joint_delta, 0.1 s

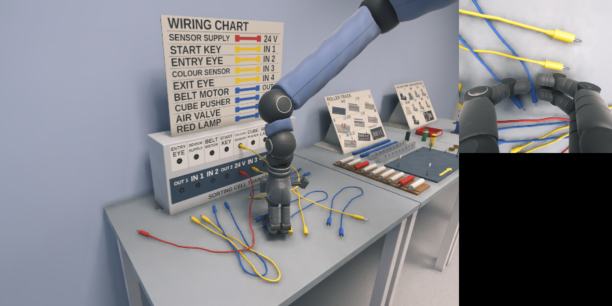R joints 78 45 -119 108 -57 -22 19, 606 -285 2, 3 -4 -100, -64 76 -5, 9, tips 0 -20 159, 15 11 160, -15 12 159. Torso joints 847. Base. Camera 294 329 493, 58 -74 -36, -79 -61 -1

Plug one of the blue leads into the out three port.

R499499499498501499500500t500501500i500499501m500501501 B500500500
